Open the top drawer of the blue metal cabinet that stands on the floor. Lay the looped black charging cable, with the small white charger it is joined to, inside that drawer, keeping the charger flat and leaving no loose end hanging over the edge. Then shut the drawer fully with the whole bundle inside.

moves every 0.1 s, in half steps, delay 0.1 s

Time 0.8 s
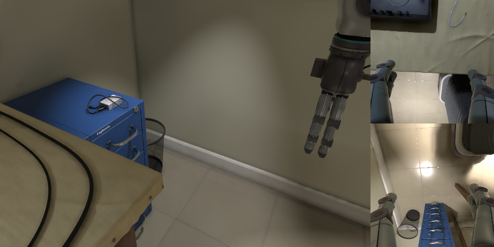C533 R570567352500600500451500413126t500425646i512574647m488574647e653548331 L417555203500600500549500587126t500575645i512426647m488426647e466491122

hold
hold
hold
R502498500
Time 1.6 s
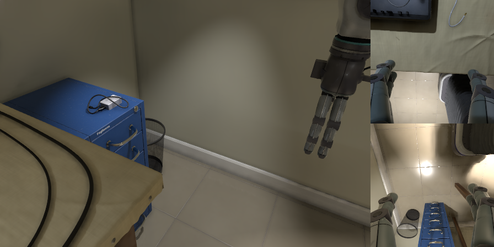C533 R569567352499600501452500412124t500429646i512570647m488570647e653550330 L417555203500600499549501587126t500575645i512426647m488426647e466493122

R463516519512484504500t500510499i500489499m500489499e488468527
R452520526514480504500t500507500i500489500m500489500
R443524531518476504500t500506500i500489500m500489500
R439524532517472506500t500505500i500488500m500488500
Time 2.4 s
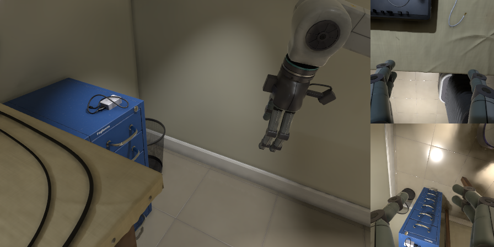C533 R547577364490597520481518403078t500448646i512543647m488543647e645543343 L417555203500600499549501587126t500575645i512426647m488426647e466493122

R435526534519472507500t500509500i500488500m500488500
R435524534519474507500t500509500i500495500m500495500
R435524534519474507500t500509500i500495500m500495500
R437524534517472506500t500511500
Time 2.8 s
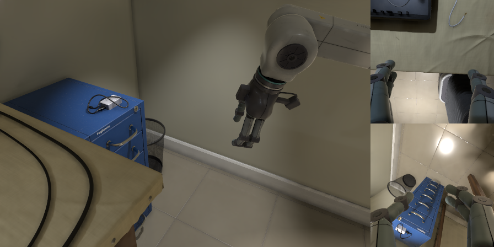C533 R533583371482594530499530405056t500458646i512532647m488532647e639541351 L417555203500600499549501587126t500575645i512426647m488426647e466493122

R437524534519472507500t500501499
R441524535519472507500t500511498i500490498m500490498
R441522535519474507500t500503500i500499500m500499500
R441524537519474507500t500505500i500501500m500501500
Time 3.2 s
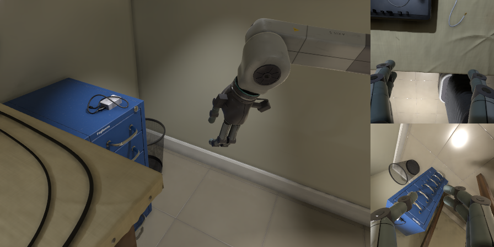C533 R520589379472589537516542411042t500467645i512526646m488526646e632539357 L417555203500600499549501587126t500575645i512426647m488426647e466493122

R439526536519472507500
R439528536517472506500
R437526536517472506500
R437526536519472507500
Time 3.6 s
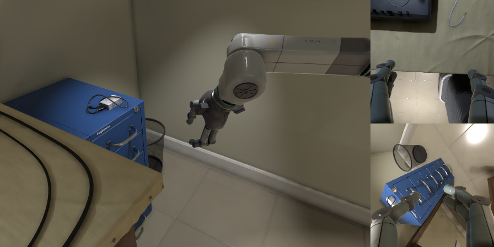C533 R507594386461582541530554421042t500469645i512529647m488529647e625537363 L417555203500600499549501587126t500575645i512426647m488426647e466493122

R437528536519472507500
R439528534519474507500
R439528536517474506500
R439526536517474506500
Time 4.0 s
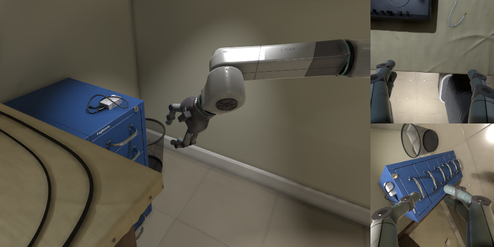C533 R493601394450575543542565437042t500469645i512529647m488529647e616536368 L417555203500600499549501587126t500575645i512426647m488426647e466493122

R440526539519474507500
R439526536519472507500
R437526534517472506500e435488522
R444522529515476506500e433484519
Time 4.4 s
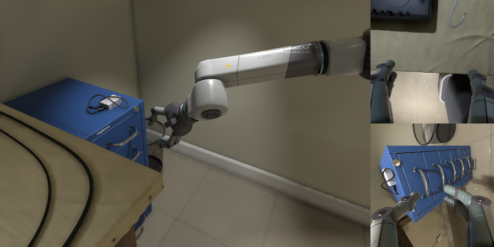C533 R479608402437567540551574456042t500469645i512529647m488529647e603534373 L417555203500600499549501587126t500575645i512426647m488426647e466493122

R454516524516480504500
R467512520512484504500
R476508515508488503500
R487504508504494503500
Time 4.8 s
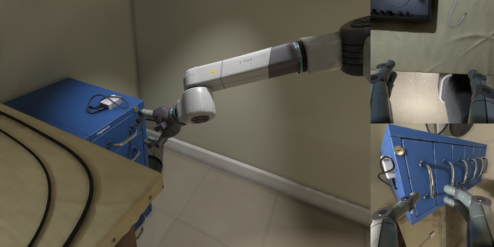C533 R471611407431562538554579469042t500469645i512529647m488529647e595532375 L417555203500600499549501587126t500575645i512426647m488426647e466493122

hold
hold
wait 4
R502494498
hold
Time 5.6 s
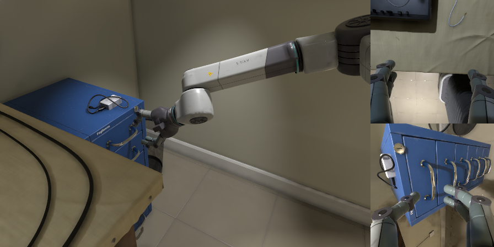C533 R470612407430561538553579470042t500469645i512529647m488529647e594532375 L417555203500600499549501587126t500575645i512426647m488426647e466493122

R502494498
hold
hold
R498498500
R494502501
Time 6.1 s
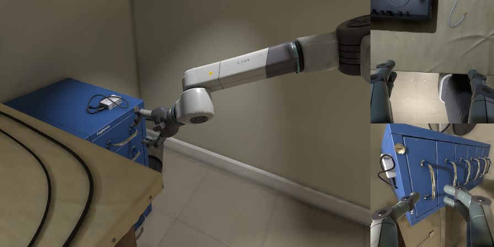C533 R470611407430561538553579470042t500469645i512529647m488529647e594532375 L417555203500600499549501587126t500575645i512426647m488426647e466493122

R489508505
R485512506
R481516510
R478518511
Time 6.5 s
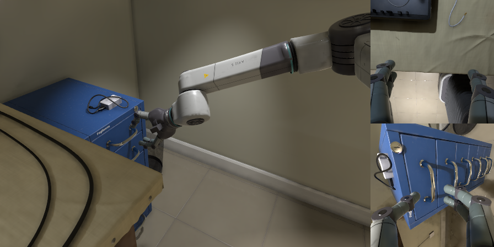C533 R467614408430561537554579470042t500469645i512529647m488529647e591532376 L417555203500600499549501587126t500575645i512426647m488426647e466493122

R478518511
R479516509500500498500
R477516509
R479516509e449498501
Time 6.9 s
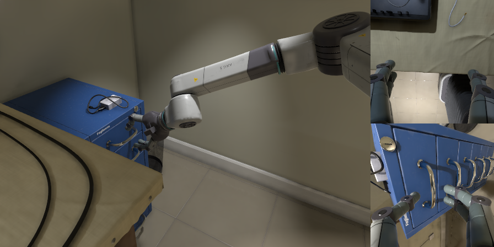C533 R462618411431562537554579470042t500469645i512529647m488529647e584532376 L417555203500600499549501587126t500575645i512426647m488426647e466493122

R483514508e454498500
R485510506e460500499
R489508505
R491506505
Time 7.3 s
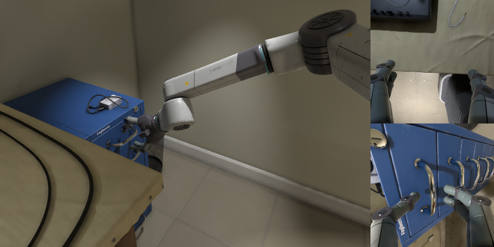C533 R459622412431562537554579470042t500469645i512529647m488529647e577531377 L417555203500600499549501587126t500575645i512426647m488426647e466493122

hold
hold
hold
hold
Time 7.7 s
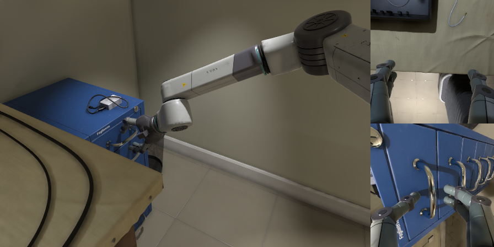C533 R458622413431562537554579470042t500469645i512529647m488529647e575532376 L417555203500600499549501587126t500575645i512426647m488426647e466493122

hold
Rt500505500i500495500m500495500
hold
Ri500495500m500495500
Rt500504500i500495500m500495500
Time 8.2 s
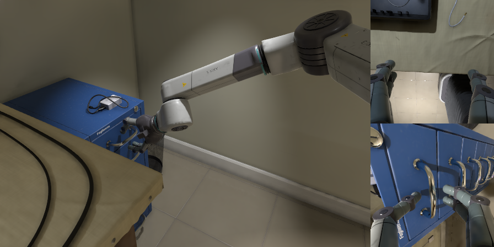C533 R458622413431562537554579470036t500473645i512526647m488526647e575532376 L417555203500600499549501587126t500575645i512426647m488426647e466493122

Rt500504500i500495500m500495500
Rt500504500i500495500m500495500
Rt500504500i500495500m500495500
Rt500504500i500495500m500495500
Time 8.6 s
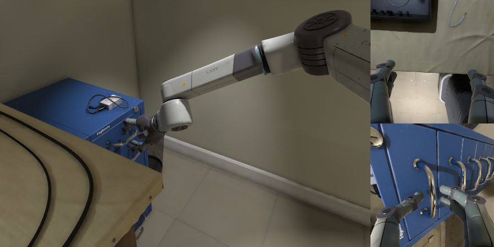C533 R458622413431562537554579470025t500478645i512520647m488520647e575532376 L417555203500600499549501587126t500575645i512426647m488426647e466493122

Rt500504500i500495500m500495500
Rt500504500i500495500m500495500
Rt500504500i500495500m500495500
Rt500504500i500495500m500495500
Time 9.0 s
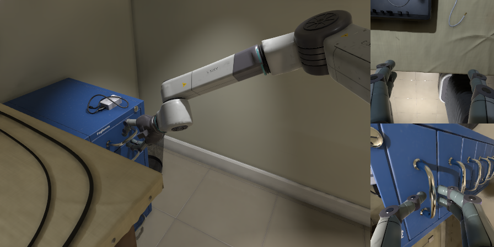C533 R458622413431562537554579470016t500482645i512515647m488515647e575532376 L417555203500600499549501587126t500575645i512426647m488426647e466493122

Rt500504500i500495500m500495500
Rt500504500i500495500m500495500
Rt500504500i500495500m500495500
Rt500504501i500495500m500494500
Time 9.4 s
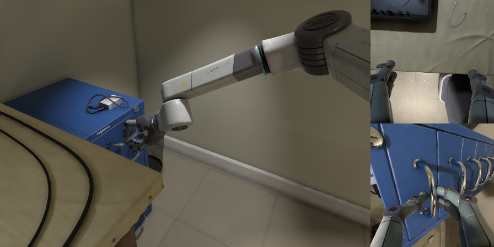C533 R458622413431562537554579470007t500486645i512510647m488510647e575532376 L417555203500600499549501587126t500575645i512426647m488426647e466493122

Rt500504500i500498499m500499499
Rt500505500i500500499m500500499
Rt500502499i500498499m500497499
Rt500509495i500490496m500489496
Rt500517490i500482492m500481492
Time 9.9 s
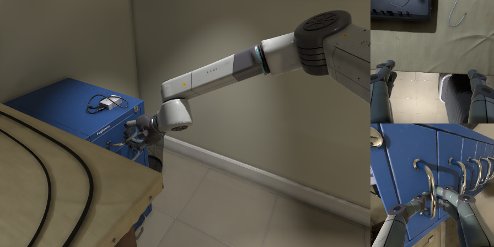C533 R457622413431562537554579470000t500491646i512508647m488509647e575532376 L417555203500600499549501587126t500575645i512426647m488426647e466493122

Rt500524486i500478489m500477489
Rt500522487m500480489
Rm500482490
Rm500482490
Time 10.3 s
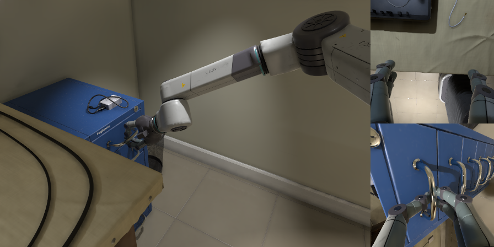C533 R457623413431562537554579470000t500496643i512503645m488503646e574532376 L417555203500600499549501587126t500575645i512426647m488426647e466493122

R509492493t500519489
R513492492
R515492490
R515492490
R515492490
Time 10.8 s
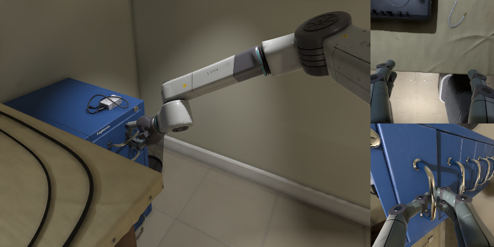C533 R458623413431562537554579470000t500496643i512503645m488503646e576532376 L417555204500600499549501587126t500575645i512426647m488426647e466493121

R515492490
R513492490
R511492491
R509492493
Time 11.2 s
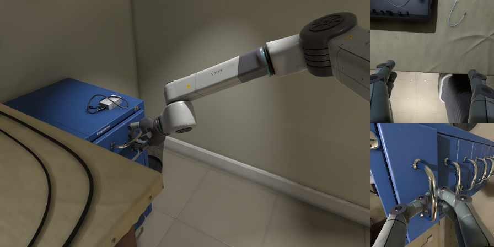C533 R460623412431562538554579470000t500497643i512502645m488502646e578532377 L417555203500600499549501587126t500575645i512426647m488426647e466493122

hold
hold
Rt500518489
R505492495
R509492493i500483491
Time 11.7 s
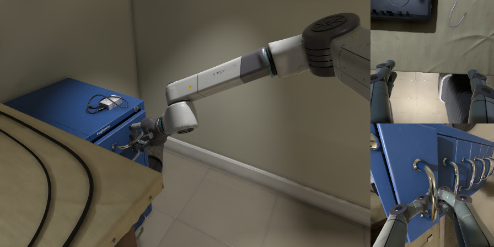C533 R461623411431562537554579470000t500497643i512502645m488502645e579533377 L417555203500600499549501587126t500575645i512426647m488426647e466493122

R516492488
R522492485
R529492482
R533492480
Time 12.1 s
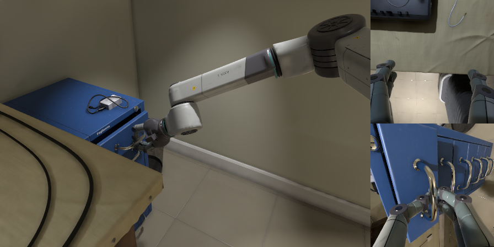C533 R464623409431562538554579470000t500497643i512502645m488502645e582533376 L417555204500600499549501587126t500575645i512426647m488426647e466493122

R535492478
R533492478
R533492478
R535492478
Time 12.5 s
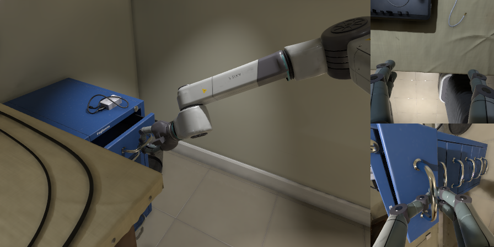C533 R471623406431562538554579470000t500497643i512502645m488502645e589534376 L417555203500600499549501587126t500575645i512426647m488426647e466493122

R535492476
R535492476500502500500
R535492478
R535492476
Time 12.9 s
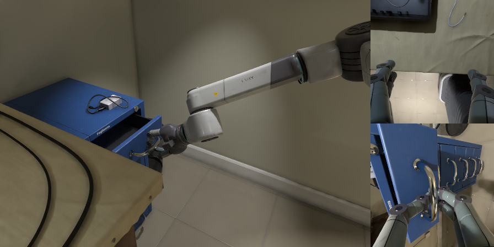C533 R477623402431562538554579470000t500497643i512502645m488502645e596534375 L417555204500600499549501587126t500575645i512426647m488426647e466493122

R535492476
R535492478
R535492478
R533492478
